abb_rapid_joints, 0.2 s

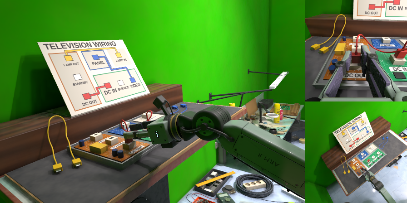R joints -93 67 71 104 113 37 -4, 815 350 77, 97 -1 -25, -1 -100 1, 21. Torso joints 574. Base. Camera 395 819 308, 57 -79 -22, -82 -57 -8
MoveAbsJ [-93.4,67.2,71.4,104.2,113.3,37.0,-4.5], vmax, fine, tool0;
g_MoveTo 21.1;
Set_torso [573.8];
Set_base [0.0,0.0,0.0];

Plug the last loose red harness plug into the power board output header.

MoveAbsJ [-93.4,67.3,71.4,104.0,113.2,37.0,-4.3], vmax, fine, tool0;
g_MoveTo 37.5;
